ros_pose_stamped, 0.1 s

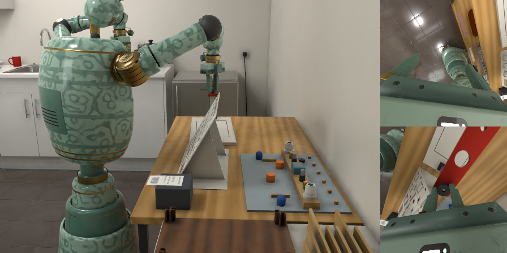R 524 -209 265, 0 0 -100, 100 -6 0, 29. L 393 296 369, 0 0 -100, 0 -100 0, 110. Base. Camera -787 -1381 609, 68 68 -28, 71 -71 -2
right_pose: {position: {x: 0.5239, y: -0.2091, z: 0.2647}, orientation: {x: 0.728, y: 0.686, z: 0.002, w: 0.000}}
right_gripper: {position: 0.0287}
left_pose: {position: {x: 0.3930, y: 0.2956, z: 0.3690}, orientation: {x: 1.000, y: 0.000, z: 0.001, w: 0.002}}
left_gripper: {position: 0.1100}
base: {forward: 0.0000, left: 0.0000, turn_left: 0.000}

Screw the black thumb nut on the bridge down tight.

right_pose: {position: {x: 0.5242, y: -0.2100, z: 0.2646}, orientation: {x: 0.728, y: 0.686, z: -0.002, w: 0.000}}
right_gripper: {position: 0.0437}
left_pose: {position: {x: 0.3940, y: 0.2950, z: 0.3688}, orientation: {x: 1.000, y: 0.000, z: 0.000, w: 0.002}}
